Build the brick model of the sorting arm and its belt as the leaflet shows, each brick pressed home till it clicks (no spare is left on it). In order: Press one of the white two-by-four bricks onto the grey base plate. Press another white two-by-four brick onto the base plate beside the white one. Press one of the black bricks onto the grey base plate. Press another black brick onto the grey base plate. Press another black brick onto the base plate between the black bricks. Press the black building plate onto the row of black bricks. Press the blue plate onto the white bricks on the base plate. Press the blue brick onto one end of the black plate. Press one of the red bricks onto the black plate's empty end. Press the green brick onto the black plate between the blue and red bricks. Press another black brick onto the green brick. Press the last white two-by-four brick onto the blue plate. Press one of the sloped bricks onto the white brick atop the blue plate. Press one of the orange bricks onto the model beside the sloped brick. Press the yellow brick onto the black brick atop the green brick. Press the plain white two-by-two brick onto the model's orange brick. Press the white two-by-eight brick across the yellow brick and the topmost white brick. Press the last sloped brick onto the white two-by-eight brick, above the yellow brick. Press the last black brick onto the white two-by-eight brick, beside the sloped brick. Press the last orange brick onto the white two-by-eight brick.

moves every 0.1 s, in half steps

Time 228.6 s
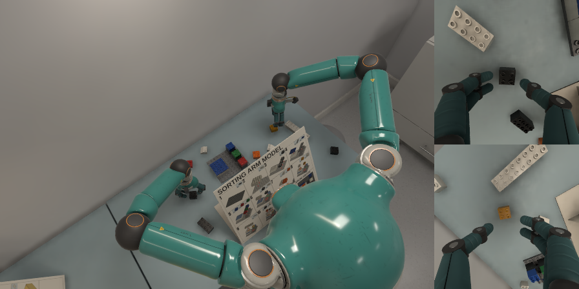C560 R547763429500600500512500401045t500468646i512531647m488531646e615677414 L452778348500600500600500506045t500531645i512469646m488469646e434681286

L501522498
L501518498
L501514498
L500510500
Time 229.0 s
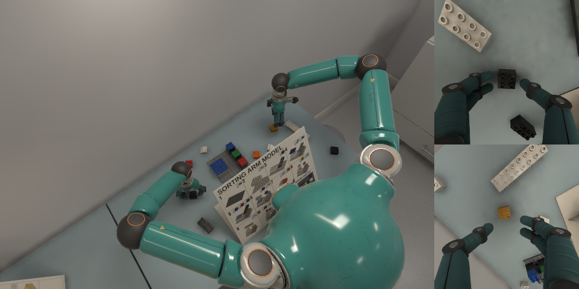C560 R547763429500600500512500401045t500468646i512531647m488531646e615677414 L452782348500600500600500506045t500531645i512469646m488469646e434683287

L500508500
hold
hold
Lt500497500i500504500m500504500
Lt500496500
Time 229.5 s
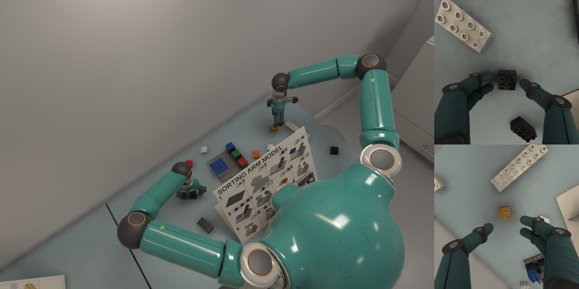C560 R547763429500600500512500401045t500468646i512531647m488531646e615677414 L452782348500600500600500506043t500530645i512471646m488471646e434684287

Li500504500m500504500
Lt500496500i500504500m500504500
Lt500496500i500504500m500504500
Lt500496500i500504500m500504500
Lt500496500i500504500m500504500
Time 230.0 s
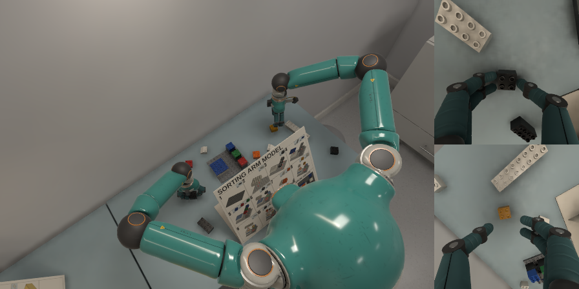C560 R547763429500600500512500401045t500468646i512531647m488531646e615677414 L452782348500600500600500506031t500524645i512476646m488476646e434684287

Lt500496500i500504500m500504500
Lt500501500i500504500m500504500
Lt500495499i500503499m500503499
Lt500485495i500511497m500511497
Lt500474489i500517494m500517494
Lt500473488i500519493m500519493
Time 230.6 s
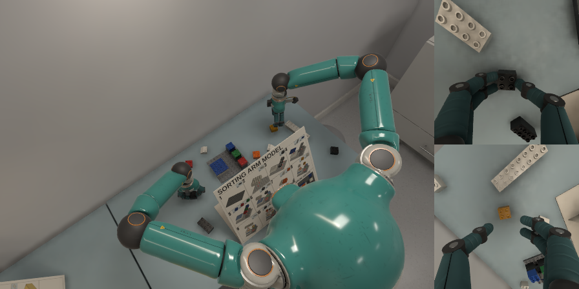C560 R547763429500600500512500401045t500468646i512531647m488531646e615677414 L452782348500600500600500506026t500521645i512478646m488479646e434684287

L502498501t500474488i500521492m500521492
L502486501
L500470500
L500454500
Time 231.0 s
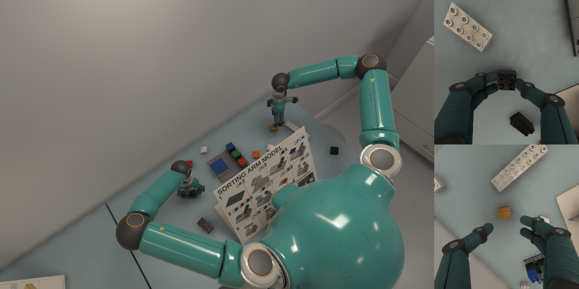C560 R547763429500600500512500401045t500468646i512531647m488531646e615677414 L452778348500600500600500506026t500521644i512479646m488479646e434682286

L502440501
L503428502500498500500
L510424507498496499500e509460492
L528446526498490499500
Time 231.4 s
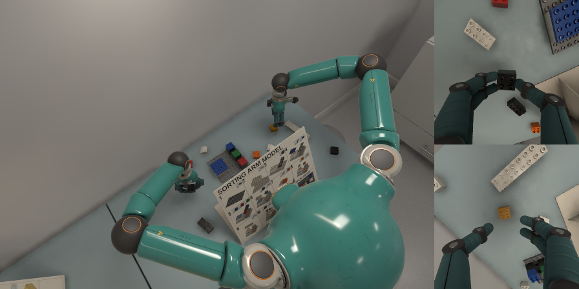C560 R547763429500600500512500401045t500468646i512531647m488531646e615677414 L454763349500600500600500509026t500521644i512479646m488479646e435675283

L548472549500486500500
L563492560499482502500
L566494562500480500500
L568498559500480500500e534496575
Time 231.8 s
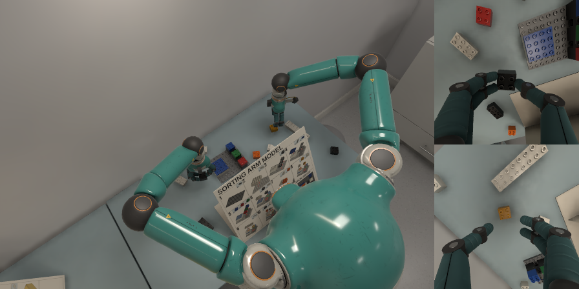C560 R547764429500600500512500401045t500468646i512531647m488531646e614677413 L467761362500600500597500522025t500521644i512479646m488479646e440673296

L569498559500480500500
L567500560500480500500
L566500562501480498500
L564502561501480498500
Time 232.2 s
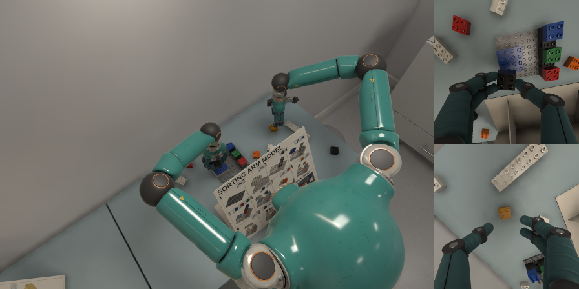C560 R547763429500600500512500401045t500468646i512531647m488531646e615677414 L480760373500600500594500535025t500521644i512479646m488479646e448674312

L561502558502480501500
L563498559502480501500e556502559
L562500557500480500500
L554506551500484500500
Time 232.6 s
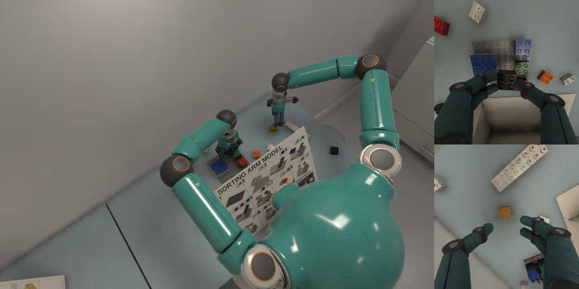C560 R547763429500600500512500401045t500468646i512531647m488531646e615677414 L494761386500600499587500549025t500521644i512479646m488479646e460676325

L543514542501486498500
L528526526
L514534511502496501500
L504530501
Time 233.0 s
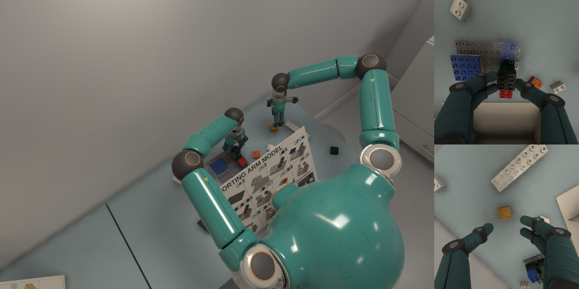C560 R547764429500600500512500401045t500468646i512531647m488531646e615677414 L501767392500600500583500555025t500521644i512479646m488479646e467680331

L500518500
L500510500
hold
L500502500
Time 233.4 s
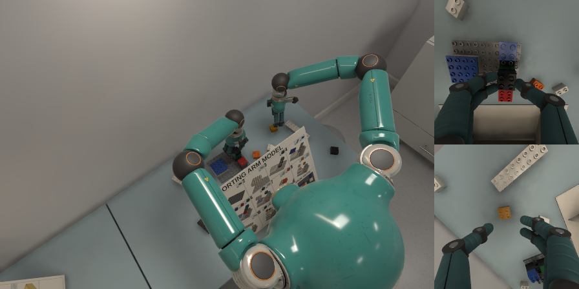C560 R547763429500600500512500401045t500468646i512531647m488531646e615677414 L501769392500600500583500555025t500521644i512479646m488479646e467682332

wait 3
L501502498
L501502498500498500500
L500502500
hold
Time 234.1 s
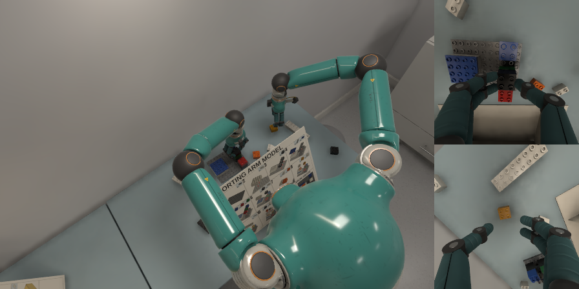C560 R547763429500600500512500401045t500468646i512531647m488531646e615677414 L501769392500600500583500556025t500521644i512479646m488479646e467682332

L500502500
hold
L500504500
L500506500
L500506500
L500506500
L500508500
hold
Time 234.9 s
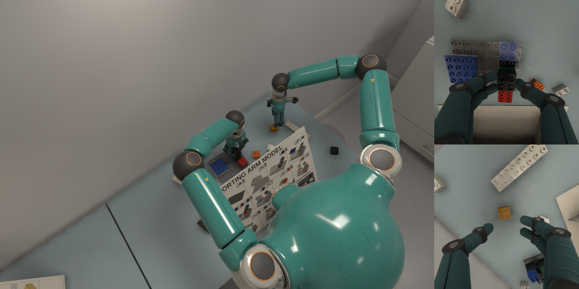C560 R547763429500600500512500401045t500468646i512531647m488531646e615677414 L501769392500600500583500556025t500521644i512479646m488479646e467682332

hold
L500510500
L500512500
L500516500t500476490i500522492m500522492
L500516500
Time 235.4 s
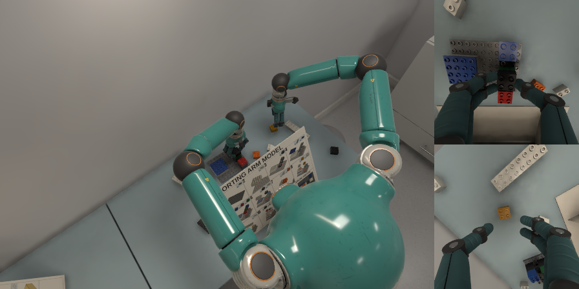C560 R547763429500600500512500401045t500468646i512531647m488531646e615677414 L501770392500600500583500556025t500521644i512479646m488479646e467683332

L498516499
L500520500
L500522500
L500524500t500474489i500521493m500521493
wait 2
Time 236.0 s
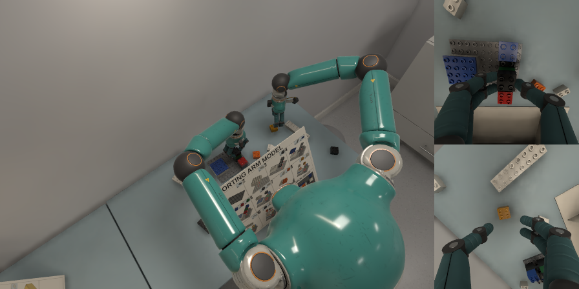C560 R547764429500600500512500401045t500468646i512531647m488531646e614677414 L501770392499600501583500556025t500521644i512479646m488479646e467683332

L498524499
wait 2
L498518499
L498512499
L500508500
L500504500t500480492i500516495m500516495
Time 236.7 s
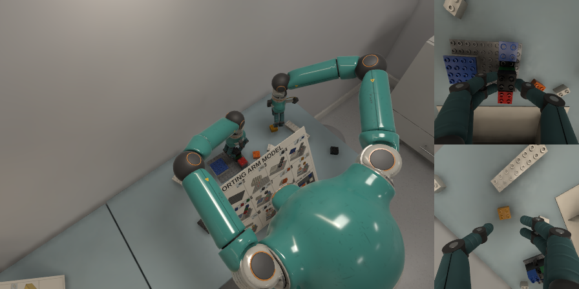C560 R547764429500600500512500401045t500468646i512531647m488531646e615677414 L501770392500600500583500556025t500521644i512479646m488479646e467683332

L500504500t500493498i500506499m500506499
L500504500t500501500i500499500m500499500
Lt500502500i500498500m500498500
Lt500503500i500497500m500497500
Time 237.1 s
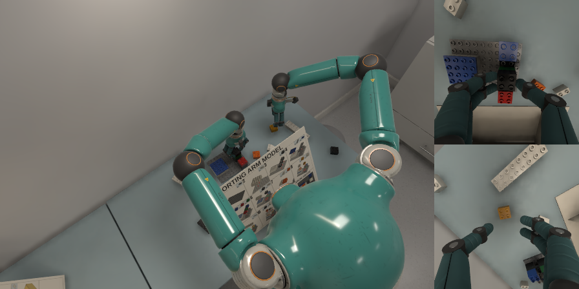C560 R547763429500600500512500401045t500468646i512531647m488531646e615677414 L501770392500600500583500556029t500523645i512477646m488477646e467683332

Lt500504500i500496500m500496500
Lt500508500i500493500m500493500
hold
hold
